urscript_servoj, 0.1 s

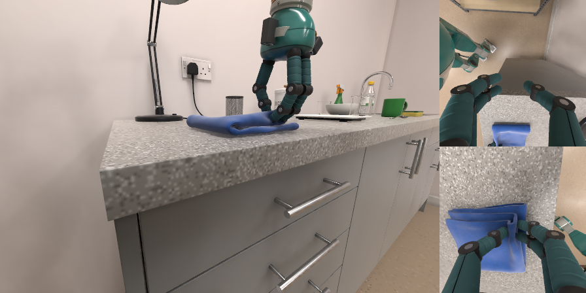R joints 121 44 -68 95 96 -93 -145, 504 -2 946, 8 8 -99, -72 -68 -11, 13, tips 0 -16 145, 12 14 146, -12 13 147. L joints 139 111 -71 138 -50 104 107, 282 298 1036, 0 0 -100, 71 70 0, 36, tips 0 27 145, 12 -26 146, -12 -26 147. Torso joints 375. Camera 185 22 950, 95 23 -22, 24 -97 0
servoj([2.1057, 0.7748, -1.1953, 1.6653, 1.6789, -1.6182, -2.5299]) # right
rq_move(230) # right
set_thumb([0.000, -0.016, 0.145]) # right
set_index([0.012, 0.014, 0.146]) # right
set_middle([-0.012, 0.013, 0.147]) # right
servoj([2.4218, 1.9456, -1.2364, 2.4149, -0.8659, 1.8202, 1.8715]) # left
rq_move(182) # left
set_thumb([0.000, 0.027, 0.145]) # left
set_index([0.012, -0.026, 0.146]) # left
set_middle([-0.012, -0.026, 0.147]) # left
set_torso([0.375])

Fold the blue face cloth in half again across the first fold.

servoj([2.1068, 0.7692, -1.1960, 1.6562, 1.6769, -1.6184, -2.5338]) # right
rq_move(245) # right
set_thumb([0.000, -0.012, 0.145]) # right
set_index([0.012, 0.009, 0.146]) # right
set_middle([-0.012, 0.008, 0.147]) # right
set_thumb([0.000, 0.027, 0.146]) # left
